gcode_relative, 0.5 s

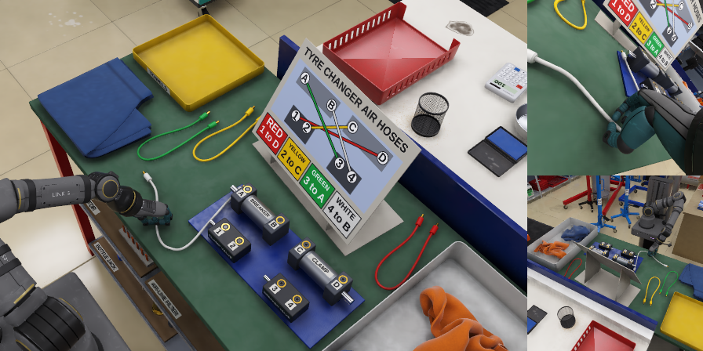R 404 192 -3, 0 1 -100, 83 -55 0, 0, tips 15 29 90, 16 46 91, 5 36 62. Base. Camera 36 -594 1315, 41 45 -80, 77 -63 4

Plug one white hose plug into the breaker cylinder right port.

G91 G1 X-0.4 Y-0.3 Z-0.2 A0.0 B0.0 C0.0 S0.5
M100 (thumb) 0.2 4.1 -1.4
M100 (index) 0.2 -3.0 -1.5
